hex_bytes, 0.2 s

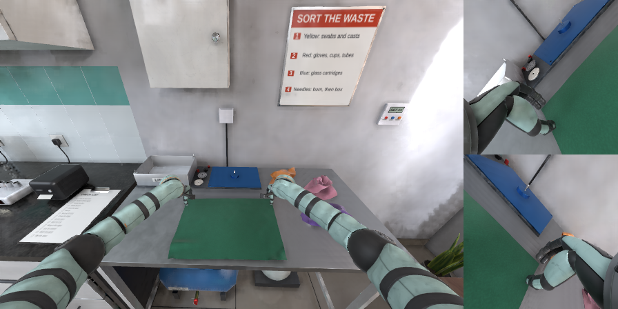R 189 572 553, 0 100 3, 3 -3 100, 34, tips 12 16 104, 18 62 105, 3 62 105. L -215 573 549, 0 100 2, -3 2 -100, 34, tips 13 -16 104, 18 -63 105, 3 -63 105. Base. Head 2 27. Camera 599, 0 50 87, 100 0 0

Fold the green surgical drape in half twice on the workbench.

8027FC8628008008009578008008008008008008008008007FB80785A800800800940800800800800800800800800800800800800800800
